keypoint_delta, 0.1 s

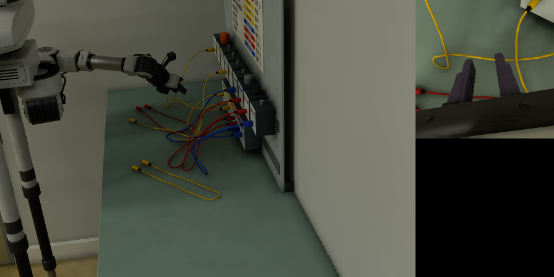R -152 762 2016, 42 64 64, 84 -1 -55, 28. Base. Camera 871, -3 43 90, 100 6 0

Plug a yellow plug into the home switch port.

R489502472422501509436502545 B500500500
